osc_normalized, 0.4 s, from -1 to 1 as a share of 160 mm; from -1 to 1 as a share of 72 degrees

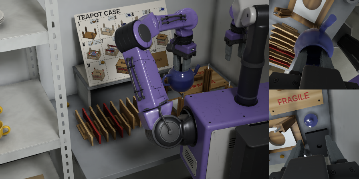R 620 -281 212, 0 0 -100, 12 -99 0, 55. L 454 39 283, -1 0 -100, -90 -44 1, 34. Base. Camera -891 627 1133, 81 -24 -54, -28 -96 1

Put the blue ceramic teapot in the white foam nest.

[0.000, 0.000, 0.000, 0.000, 0.000, 0.000, -0.18, 0.290, -0.344, -0.245, 0.003, -0.002, -0.018, 0.05, 0.000, 0.000, 0.000]
